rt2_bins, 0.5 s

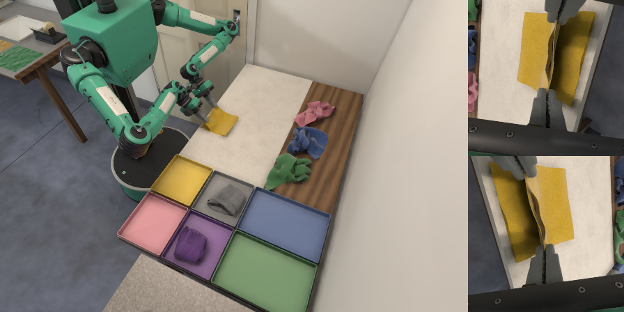R 483 -20 53, 68 12 -73, 73 0 68, 2. L 474 88 56, 68 -12 -73, -73 -1 -68, 2. Base. Camera 1021 -842 1013, -26 56 -79, 91 42 0

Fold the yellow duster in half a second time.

0 120 128 110 129 112 128 255 121 127 109 127 113 128 249 128 128 128
